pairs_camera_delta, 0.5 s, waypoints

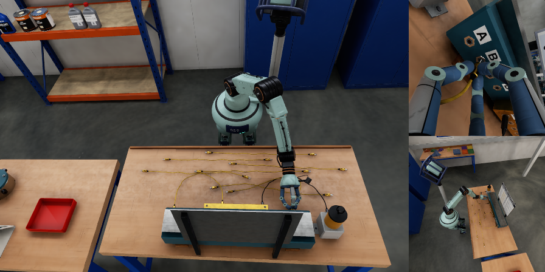R 412 332 1286, 1 95 -30, -91 -11 -40, 9, tips 0 -13 146, 8 5 145, -12 8 146. Base. Camera 1310, -10 -62 -78

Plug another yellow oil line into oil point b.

position x=+1 y=+1 z=-3 rotation rx=+0.4 ry=+0.1 rz=+0.2 grip=-9 thumb thumb_x=+0 thumb_y=+3 thumb_z=-1 index index_x=-1 index_y=+0 index_z=-1 middle middle_x=+4 middle_y=-4 middle_z=-2 | base forward=+0 left=+0 turn_left=+0.0
